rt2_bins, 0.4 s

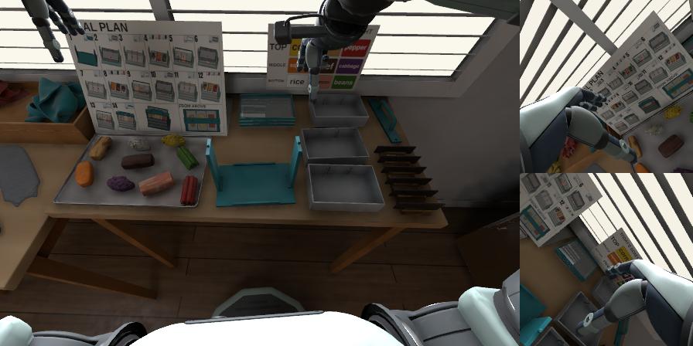R 494 -119 264, 0 0 -100, 100 0 0, 81, tips 13 -11 103, 20 89 104, 5 89 105, -9 34 56. L 543 299 324, -1 0 -100, -100 -10 1, 81, tips 13 10 103, 18 -89 104, 3 -89 105, -11 -90 102. Base. Head -4 55. Camera 125 -4 502, 57 -4 -82, -7 -100 0

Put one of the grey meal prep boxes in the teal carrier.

0 129 126 127 128 128 128 0 128 128 128 128 128 128 128 128 128 128 128 128 129 126 128 128 128 128 0 128 128 128 128 128 128 128 128 128 128 128 128 122 139 119 128 128
